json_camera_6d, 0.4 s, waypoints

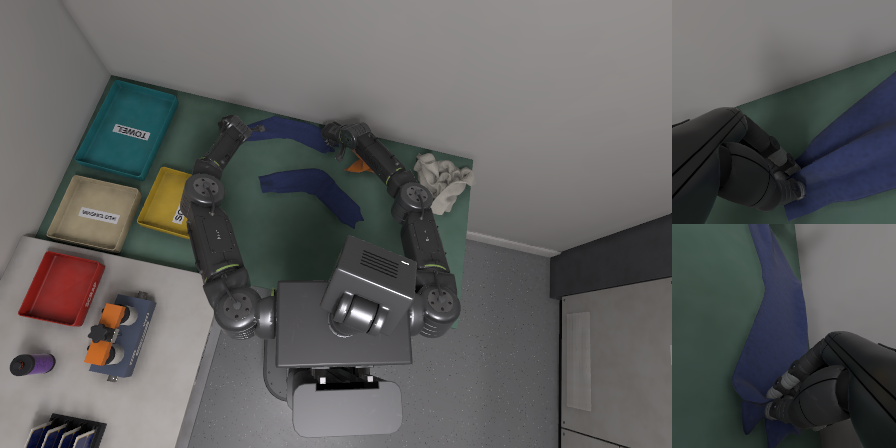R -22 -288 1354, -3 20 98, -77 -63 11, 0, tips 13 33 106, 18 44 106, 3 43 106, -10 39 102, -23 39 92. L -346 -312 1324, -11 29 95, 44 87 -22, 1, tips 13 -29 105, 18 -43 106, 3 -43 106, -11 -38 102, -23 -40 92. Base. Camera 1213, 11 -30 -95
{"right": {"position": [-0.022, -0.288, 1.354], "rotation": [-0.641, 0.749, -0.169, -0.767, -0.633, 0.106], "gripper": 0.000, "thumb": [0.013, 0.033, 0.106], "index": [0.018, 0.044, 0.106], "middle": [0.003, 0.043, 0.106], "ring": [-0.010, 0.039, 0.102], "little": [-0.023, 0.039, 0.092]}, "left": {"position": [-0.346, -0.312, 1.324], "rotation": [0.889, -0.398, 0.226, 0.445, 0.869, -0.218], "gripper": 0.001, "thumb": [0.013, -0.029, 0.105], "index": [0.018, -0.043, 0.106], "middle": [0.003, -0.043, 0.106], "ring": [-0.011, -0.038, 0.102], "little": [-0.023, -0.040, 0.092]}, "base": [0.000, 0.000, 0.000]}

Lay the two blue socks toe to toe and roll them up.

{"right": {"position": [-0.016, -0.291, 1.319], "rotation": [-0.667, 0.727, -0.164, -0.744, -0.662, 0.092], "gripper": 0.000, "thumb": [0.020, 0.079, 0.075], "index": [0.015, 0.017, 0.091], "middle": [0.005, 0.029, 0.098], "ring": [-0.010, 0.038, 0.102], "little": [-0.023, 0.039, 0.092]}, "left": {"position": [-0.340, -0.318, 1.290], "rotation": [0.904, -0.367, 0.218, 0.408, 0.894, -0.184], "gripper": 0.000, "thumb": [0.020, -0.074, 0.075], "index": [0.015, -0.018, 0.091], "middle": [0.004, -0.030, 0.097], "ring": [-0.011, -0.038, 0.102], "little": [-0.023, -0.040, 0.092]}, "base": [0.000, 0.000, 0.000]}
